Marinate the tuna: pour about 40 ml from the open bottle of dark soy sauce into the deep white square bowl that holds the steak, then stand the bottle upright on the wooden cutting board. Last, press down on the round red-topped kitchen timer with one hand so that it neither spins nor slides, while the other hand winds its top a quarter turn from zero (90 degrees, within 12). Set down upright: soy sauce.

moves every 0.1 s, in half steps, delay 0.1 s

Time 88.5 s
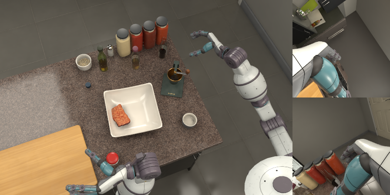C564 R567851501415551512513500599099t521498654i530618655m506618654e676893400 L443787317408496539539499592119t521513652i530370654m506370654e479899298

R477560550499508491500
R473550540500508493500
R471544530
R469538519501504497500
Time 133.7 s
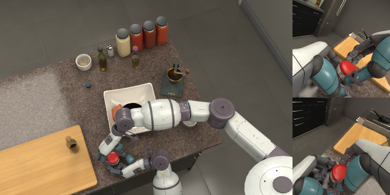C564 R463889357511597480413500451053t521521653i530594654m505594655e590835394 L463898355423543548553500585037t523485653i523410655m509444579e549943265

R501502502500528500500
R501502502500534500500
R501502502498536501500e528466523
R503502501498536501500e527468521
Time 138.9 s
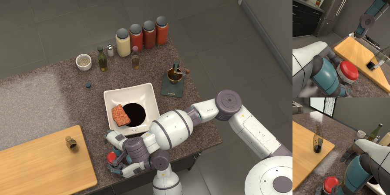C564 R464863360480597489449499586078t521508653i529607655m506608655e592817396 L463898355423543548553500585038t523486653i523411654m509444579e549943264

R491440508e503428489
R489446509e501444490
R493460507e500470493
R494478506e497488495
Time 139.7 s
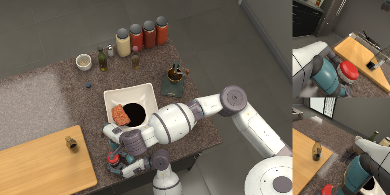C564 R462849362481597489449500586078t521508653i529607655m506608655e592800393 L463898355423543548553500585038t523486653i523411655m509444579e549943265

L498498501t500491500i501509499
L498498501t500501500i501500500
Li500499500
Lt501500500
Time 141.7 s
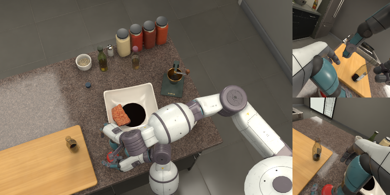C564 R462849362481597489449500586078t521508653i529607655m506608655e592800393 L463868356425544549555500584061t522497653i521388655m509445593e536938288

hold
hold
hold
hold
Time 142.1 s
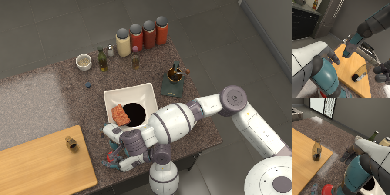C564 R462849362481597489449500586078t521508653i529607655m506608655e592800393 L463868356425543549555500584061t522497653i521388655m509445593e536938288

hold
hold
hold
hold
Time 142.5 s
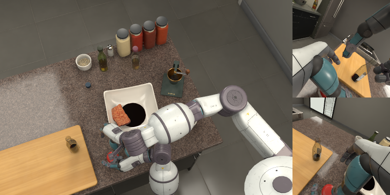C564 R462849362481597489449500586078t521508653i529607655m506608655e592800393 L463868356425543549555500584061t522497653i521388655m509445593e536938288

hold
hold
hold
hold
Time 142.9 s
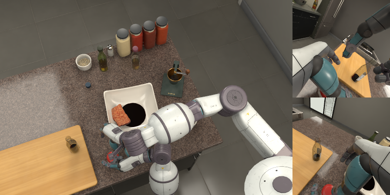C564 R462849362481597489449500586078t521508653i529607655m506608655e592800393 L463868356425543549555500584061t522497653i521388655m509445593e536938288

hold
hold
hold
hold
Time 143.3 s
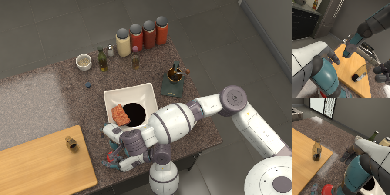C564 R462849362481597489449500586078t521508653i529607655m506608655e592800393 L463868356425543549555500584061t522497653i521388655m509445593e536938288

done
